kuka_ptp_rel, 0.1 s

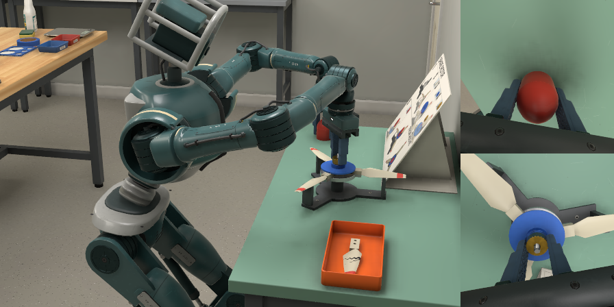R joints 107 13 -89 82 -74 97 -143, 462 -5 99, 0 1 -100, -55 84 0, 29. L joints 129 80 -123 113 -82 92 93, 379 388 19, 1 0 -100, 87 -49 1, 49. Torso joints 259. Base. Camera 613 -1713 791, -23 90 -37, 97 24 -1

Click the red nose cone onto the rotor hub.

R: PTP_REL {A1 0.57, A2 -0.02, A3 -0.77, A4 0.02, A5 0.55, A6 -0.50, A7 12.00}
R: GRIP(0.2)
L: GRIP(39.2)
